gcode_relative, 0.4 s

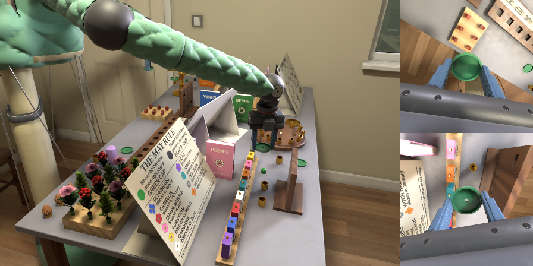R 651 -800 216, 0 0 -100, 94 -35 0, 53. L 483 36 288, 0 -1 -100, -36 -93 1, 54. Base. Camera 81 -1552 750, 36 81 -47, 92 -40 0

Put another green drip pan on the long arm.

T1 G91 G1 X0.0 Y-0.4 Z-0.3 A0.0 B0.0 C0.0 S44.8
T2 G91 G1 X79.5 Y77.8 Z-0.5 A-0.1 B-0.1 C17.5 S44.8
